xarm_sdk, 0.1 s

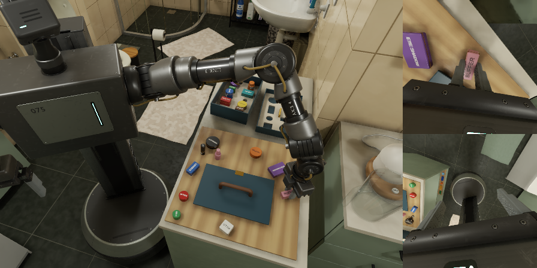R 371 -109 330, 0 0 -100, 0 -100 0, 110. L 419 653 31, 0 0 -100, 100 -4 0, 21. Camera 741 224 868, -62 18 -77, 28 96 0
right.set_servo_cartesian([371.3, -109.3, 330.3, -180.0, 0.0, 0.0])
right.set_gripper_position(850)
left.set_servo_cartesian([418.8, 652.8, 31.5, -179.9, 0.0, 87.8])
left.set_gripper_position(162)

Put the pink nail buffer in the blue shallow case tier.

right.set_servo_cartesian([371.1, -109.6, 330.4, -180.0, 0.0, 0.0])
left.set_servo_cartesian([417.7, 652.3, 47.2, -179.9, 0.0, 87.8])
left.set_gripper_position(0)
